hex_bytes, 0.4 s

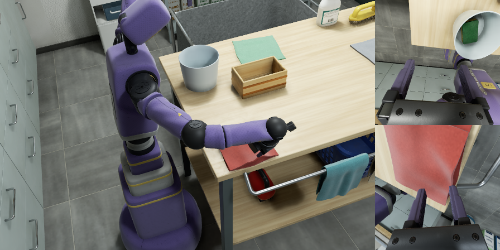R 143 909 793, -22 89 39, 53 45 -72, 35. L -62 669 1386, 0 100 0, 31 0 -95, 68. Camera 979, -6 70 71, 100 9 0

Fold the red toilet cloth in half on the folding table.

8B478F7D275C6D14C05A9800800800800800800000
